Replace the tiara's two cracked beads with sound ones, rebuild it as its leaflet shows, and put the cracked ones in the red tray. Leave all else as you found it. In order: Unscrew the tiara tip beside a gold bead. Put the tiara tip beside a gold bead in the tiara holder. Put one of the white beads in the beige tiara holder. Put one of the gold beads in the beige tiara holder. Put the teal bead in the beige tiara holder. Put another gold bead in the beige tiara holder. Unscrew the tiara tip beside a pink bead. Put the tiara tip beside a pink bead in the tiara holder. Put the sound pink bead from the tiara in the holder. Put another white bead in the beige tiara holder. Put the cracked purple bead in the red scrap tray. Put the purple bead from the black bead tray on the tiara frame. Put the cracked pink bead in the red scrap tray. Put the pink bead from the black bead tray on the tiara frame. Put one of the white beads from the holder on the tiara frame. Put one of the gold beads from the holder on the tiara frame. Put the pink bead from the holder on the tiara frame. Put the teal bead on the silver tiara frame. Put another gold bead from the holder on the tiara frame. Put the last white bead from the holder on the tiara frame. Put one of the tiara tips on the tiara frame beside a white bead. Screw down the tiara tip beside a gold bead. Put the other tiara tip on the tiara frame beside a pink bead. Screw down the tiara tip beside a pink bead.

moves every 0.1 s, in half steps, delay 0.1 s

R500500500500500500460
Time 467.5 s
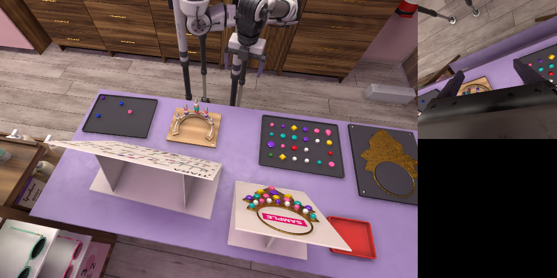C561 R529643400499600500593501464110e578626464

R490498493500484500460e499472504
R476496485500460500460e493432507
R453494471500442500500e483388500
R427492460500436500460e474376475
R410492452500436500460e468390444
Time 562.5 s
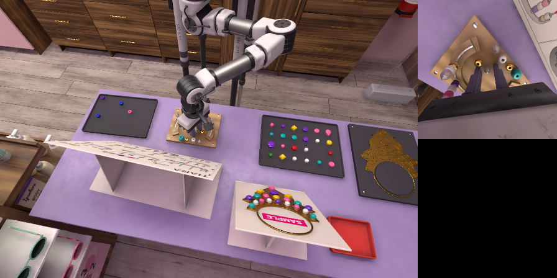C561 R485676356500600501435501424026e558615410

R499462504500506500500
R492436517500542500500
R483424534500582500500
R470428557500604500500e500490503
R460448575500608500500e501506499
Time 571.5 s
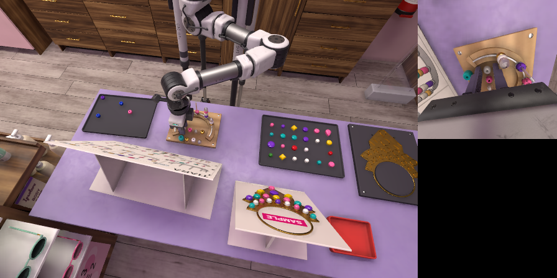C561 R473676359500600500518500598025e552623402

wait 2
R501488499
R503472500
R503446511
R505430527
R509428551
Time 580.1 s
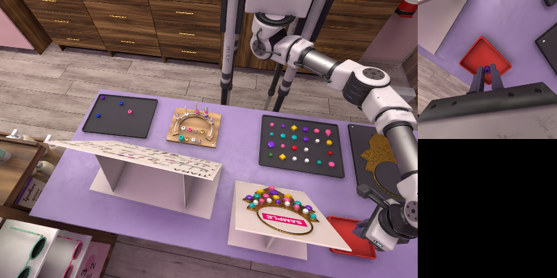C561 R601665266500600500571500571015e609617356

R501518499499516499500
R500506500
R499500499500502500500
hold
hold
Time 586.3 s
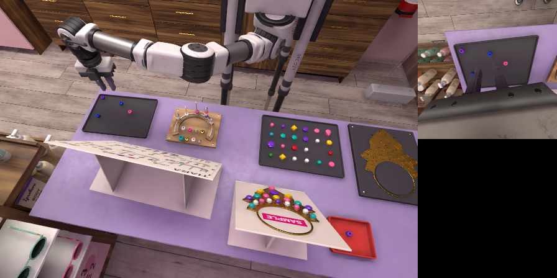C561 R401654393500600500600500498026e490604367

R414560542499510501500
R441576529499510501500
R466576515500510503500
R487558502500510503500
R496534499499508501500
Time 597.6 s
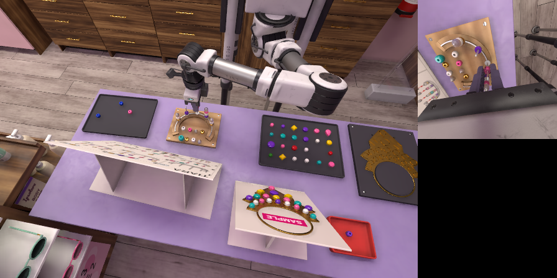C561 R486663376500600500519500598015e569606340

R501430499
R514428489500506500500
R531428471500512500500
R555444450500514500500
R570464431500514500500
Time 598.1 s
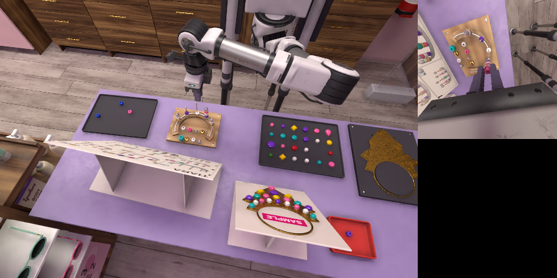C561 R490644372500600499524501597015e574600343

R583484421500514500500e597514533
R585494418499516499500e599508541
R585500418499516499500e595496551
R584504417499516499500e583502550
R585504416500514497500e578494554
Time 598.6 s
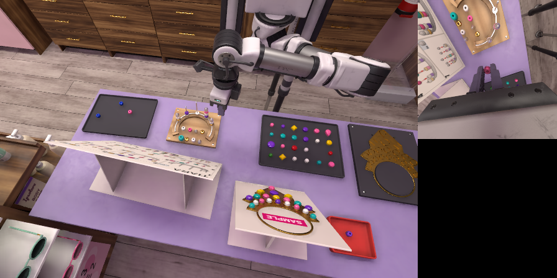C561 R511641352500600499537501593015e597603352

R585504416500514500500e563504547
R582502416500514500500e554500545
R581500417500516500500e541494541
R582498416499516499500e534500534
R585496416499514499500e529510525
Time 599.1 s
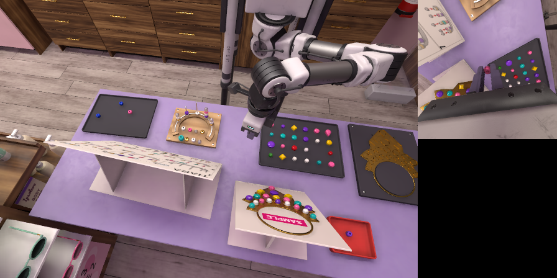C561 R532642330500600500549500587015e613603364

R587498417499514499500e522494527
R585498418499514499500e517490522
R581500420499516499500e511502511
R580504418500516500500e506518497
R580506416500514500500e498518490
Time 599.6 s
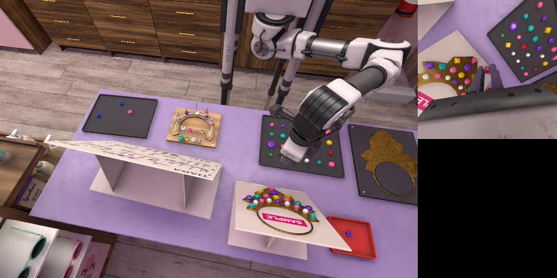C561 R554641310500600500560500580015e618603369

R580504416499514499500e493510487
R581504417499516499500e487486493
R581502417497516500500e484482490
R584498417497514500500
R581500417499514499500
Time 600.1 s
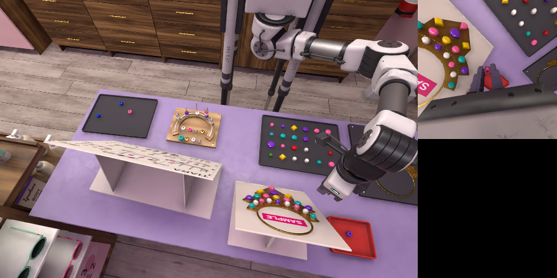C561 R575642289499600500570500572015e616604367

R580502418499516499500
R578506420499516499500
R578516423499516499500
R576534426499514499500
R563564436499514499500
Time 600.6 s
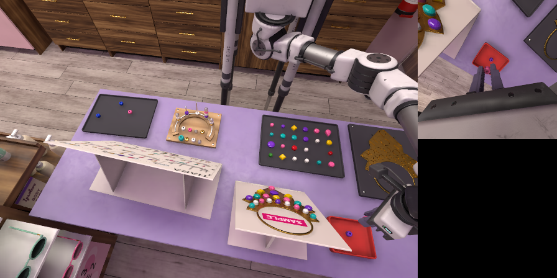C561 R597644269499600501579500562015e607606357

R546588450499516499500
R526596467499516499500
R510590482499514499500
R500568492499514499500
R499542496497514500500
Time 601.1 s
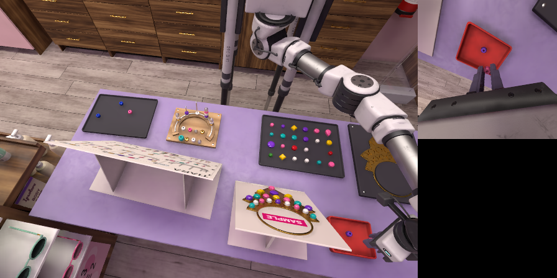C561 R606665260500600500586500551014e599617349

R497518497499510501500
hold
hold
R500500500
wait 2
R499526501
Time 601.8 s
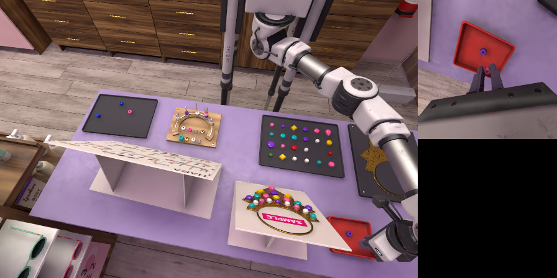C561 R605669259499600500589501546015e600620349

R497548500
R499552501
R500534500500500500514
R501516501499500499511
R500506500
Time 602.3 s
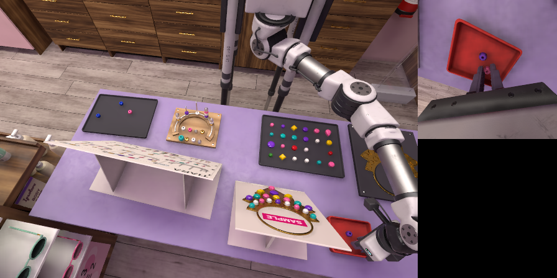C561 R605677259499600500589501546014e602624350

R500502500500500500500
hold
hold
hold
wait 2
R499478499
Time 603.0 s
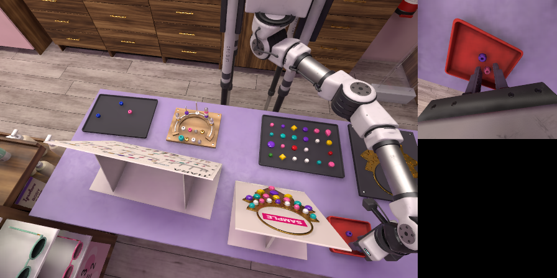C561 R605678259500600499589501546026e602624350

R496454501
R490426516500496500500
R483414534500492500500
R472424563500488500500
R460448587500488500500
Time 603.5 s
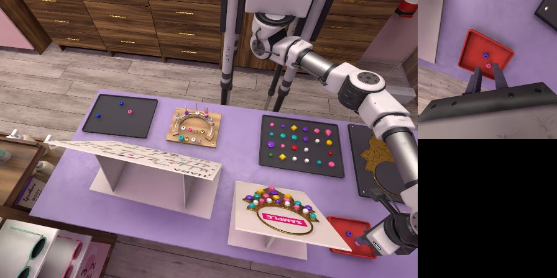C561 R602663264500600499587501550026e605618353

R454470601501488501500
R449482601501488501500
R445492600501488501500
R437498598501488501500
R428498597501488501500
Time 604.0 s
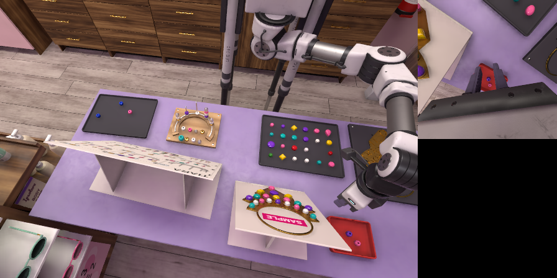C561 R590657288501600498581501558026e622612370

R419500594501488501500
R413498589501488501500
R410498583503488503500
R408498577503488503500
R402498572501488501500
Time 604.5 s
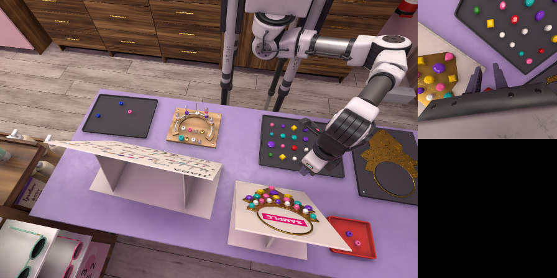C561 R569656311500600499575501567026e628609379

R396500566501490501500
R392500559501490501500
R392498554501488501500
R390494549501488501500
R387492547501488501500
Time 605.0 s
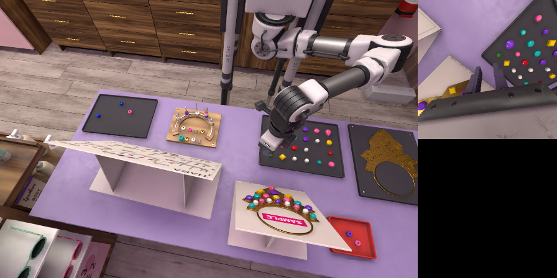C561 R543656327500600499567500574026e622604373

R387494547501490501500
R390496547500490500500e433490440
R394496548500488500500e430506437
R397496548501488501500
R397496548500488503500e417490450
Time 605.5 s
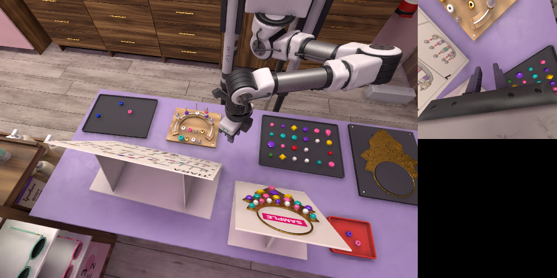C561 R515655339501600499560500580026e605600358

R394496545499488501500e409506444
R392496545500490500500e399508446
R389498545501490501500e391496457
R389496548500488500500e388500463
R392496551499488501500e385514466
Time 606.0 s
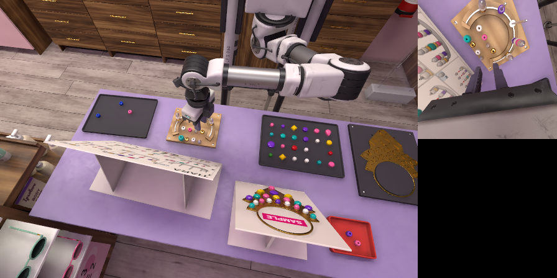C561 R488654351500600500551500586026e581599346

R392500551501488501500e385508477
R397500548501488501500e388494491
R399498546499490501500
R397494545499490501500
R392494545499488501500
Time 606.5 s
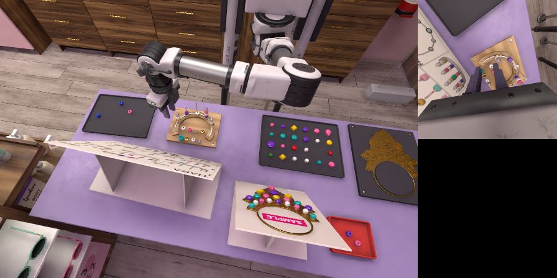C561 R461653363501600499542500591026e551599341

R390496544500488500500
R392498542500490500500
R393502541500490503500
R396510541500488503500
R403534539499488501500
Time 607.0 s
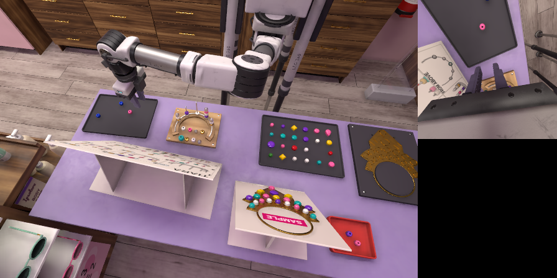C561 R434653374501600500533500594026e522598347

R416558535499488501500
R442572525500488503500
R468572513501488501500
R487556504500490500500
R496536501499490501500
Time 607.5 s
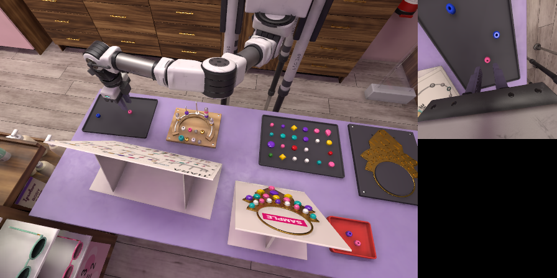C561 R418667381501600500522500597026e504605354

R500516500
hold
hold
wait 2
R499516501
R497534503
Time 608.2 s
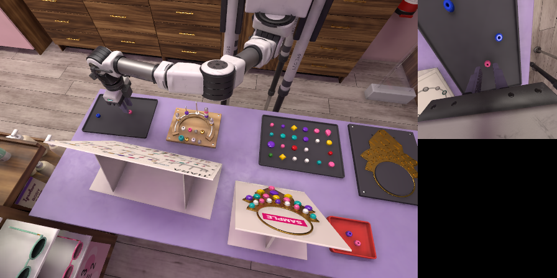C561 R418671381500600499519501598026e504607354

R499538501
R500526500500500500483
R501514499
R500508500
hold
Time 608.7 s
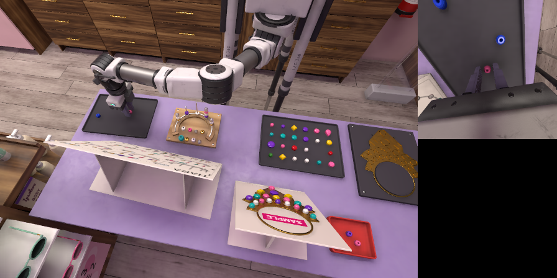C561 R417677381500600499519501598025e503610354

hold
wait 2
R500488500
R503472500
R516440498
R534418500
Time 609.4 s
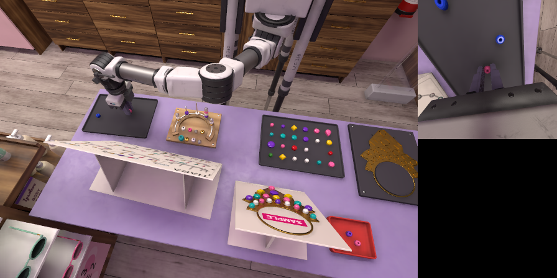C561 R417675381500600499519501598015e503609354

R559414499
R583428498501500499500e572472469
R602446493e584494459
R610460493e594496461
R612466492e599486471
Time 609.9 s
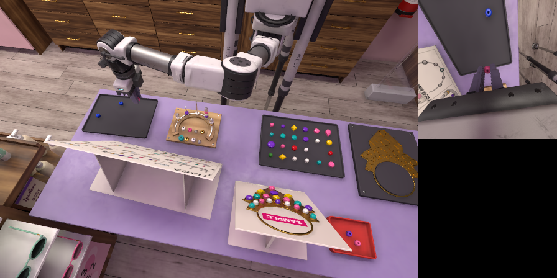C561 R434657381499600499519501598015e518601348

R610468490e600482478
R612472489e604486482
R614476489e609492486
R617480489
R613484487
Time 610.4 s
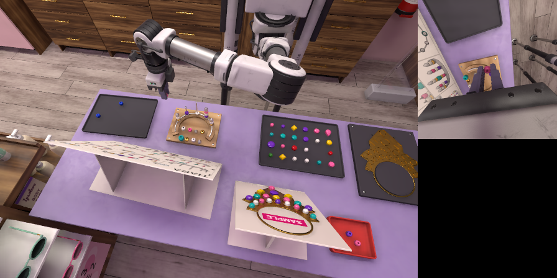C561 R462649378500600499519501598015e545597342

R599494488
R580504489
R551512494
R524514498
hold
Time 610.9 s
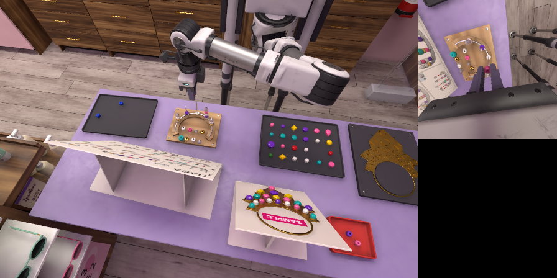C561 R485648376500600499519501598015e568599342

R501504499
hold
hold
hold
R503508503
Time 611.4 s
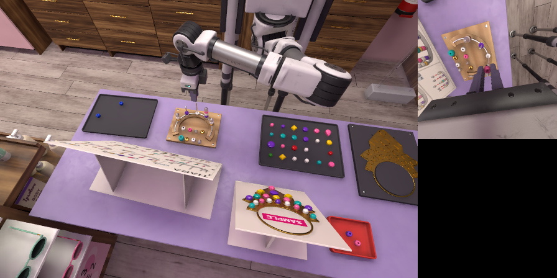C561 R486649375500600500519500598015e569600342

R504516504
R506520503
R504518501
R503516500
R500516500
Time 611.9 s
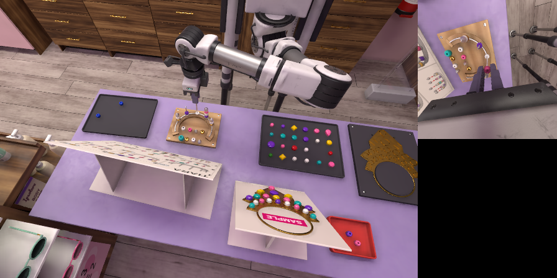C561 R487653376500600500519500598015e570601342

R499524499
R500534500
R501544499
R501550499
R501552499
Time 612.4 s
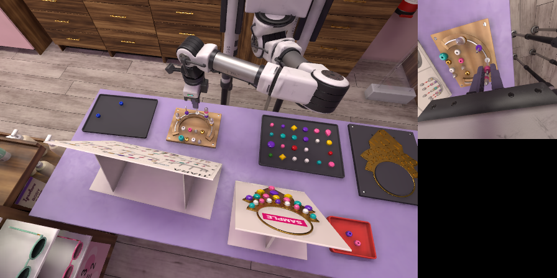C561 R486661376500600500519500598015e569604341

R501550499
R500540500
R500528500500500500515
R501514499500500500511
hold
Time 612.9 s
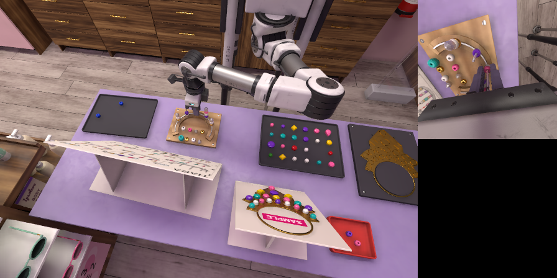C561 R486671376500600500519500598015e569609339

hold
hold
hold
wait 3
R500476500
R499448501
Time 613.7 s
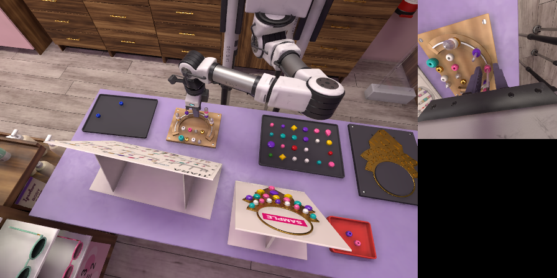C561 R487671376500600500519500598026e569609339

R499420501
R499410499e502468510
R493420490
R484444479
R468484461
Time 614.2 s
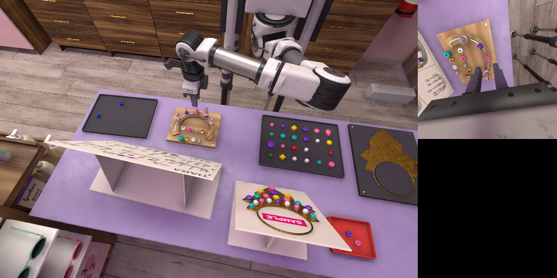C561 R486653375500600500519500598026e569602341

R457524444
R454556438
R458572442
R470574457
R481568473
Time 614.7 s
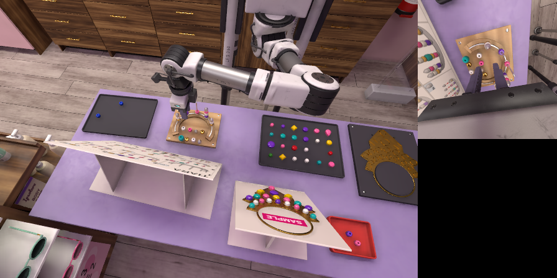C561 R476659362501600500519500598026e563606339

R491548486
R496528496499500501500
R499512499
hold
hold
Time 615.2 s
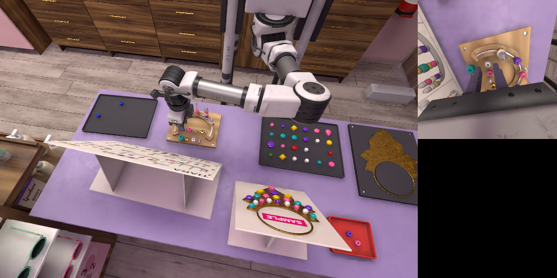C561 R474670359500600500519500598026e561611338

hold
hold
R497514503
R497524503
R499526501
R501520499500500500483
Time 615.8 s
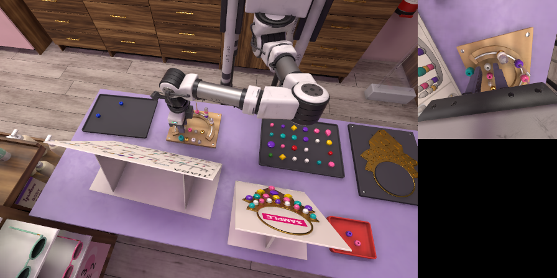C561 R473673359500600499519501598026e561612338

R500514500
hold
hold
hold
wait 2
R501488499
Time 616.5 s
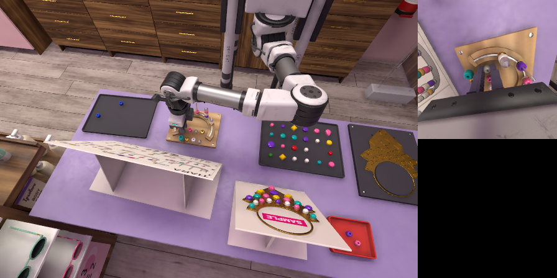C561 R473675359500600499519501598014e561614337

R500474500
R503448508
R504428521
R508418541
R508426558
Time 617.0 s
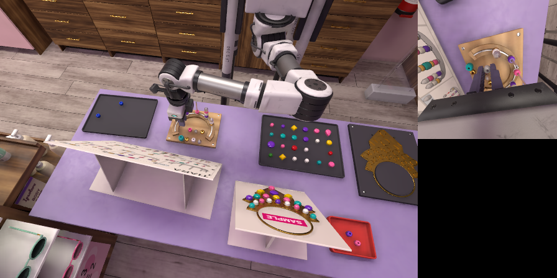C561 R474664362500600499519501598014e561609338

R508446561
R508468552
R507490535e492498500
R504504518
R501506507
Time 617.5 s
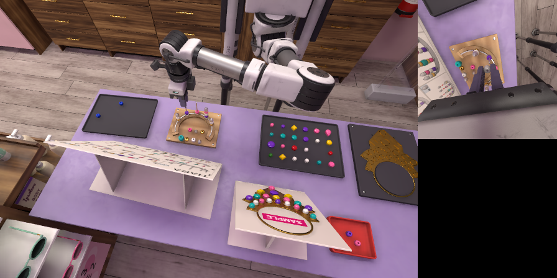C561 R476654374500600499519501598014e559602340

hold
hold
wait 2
R501510501
R501518504
R500522503
